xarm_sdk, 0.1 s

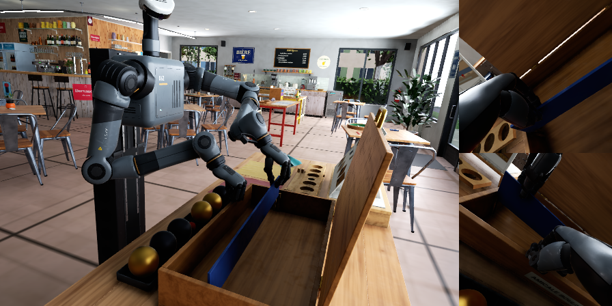R 441 -155 87, 2 2 -100, 99 -12 1, 0, tips 37 65 101, 25 43 64, 6 40 65, -13 37 60. L 560 -63 146, 0 0 -100, -99 12 0, 0, tips 15 -37 123, 24 -53 124, 6 -54 124, -13 -55 120. Base. Camera 658 -1013 495, -26 93 -26, 96 29 6
right.set_servo_cartesian([440.6, -154.7, 87.0, 179.2, -1.2, 83.0])
right.set_gripper_position(0)
right.move_thumb(37.3, 65.3, 100.6)
right.move_index(24.8, 43.1, 63.6)
right.move_middle(5.6, 40.4, 64.5)
right.move_ring(-13.0, 37.5, 59.6)
left.set_servo_cartesian([559.9, -63.3, 145.7, -180.0, 0.0, -97.0])
left.set_gripper_position(0)
left.move_thumb(14.8, -37.5, 123.3)
left.move_index(24.1, -53.4, 124.1)
left.move_middle(5.6, -54.1, 124.0)
left.move_ring(-13.3, -55.0, 119.8)
base.move(0.0, 0.0, 0.0)

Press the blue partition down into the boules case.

right.set_servo_cartesian([441.7, -156.5, 74.4, 180.1, -0.2, 82.9])
right.move_thumb(35.7, 65.2, 101.8)
right.move_index(24.9, 42.1, 64.1)
right.move_middle(5.6, 39.9, 64.5)
right.move_ring(-12.8, 37.5, 59.5)
left.set_servo_cartesian([546.2, -59.6, 141.6, -180.0, 0.1, -96.7])
left.set_gripper_position(2)
left.move_thumb(21.8, -73.5, 104.3)
left.move_index(22.4, -34.2, 114.4)
left.move_middle(5.6, -45.1, 119.0)
left.move_ring(-13.3, -53.0, 118.8)
base.move(-0.5, 0.0, 0.0)
